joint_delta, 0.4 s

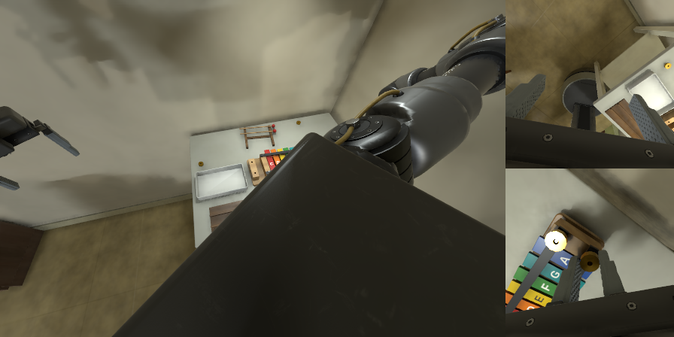R joints 51 111 -111 89 -32 13 -30, 68 -753 85, 0 -1 -100, -98 -22 0, 24. L joints 117 6 -109 71 -84 30 153, 589 101 373, 0 0 -100, 0 -100 0, 110. Torso joints 788. Base. Head -49 57. Camera 96 -53 690, 36 -41 -84, -75 -66 0

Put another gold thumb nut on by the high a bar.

R499499501500501501498515 B500500500 E501500
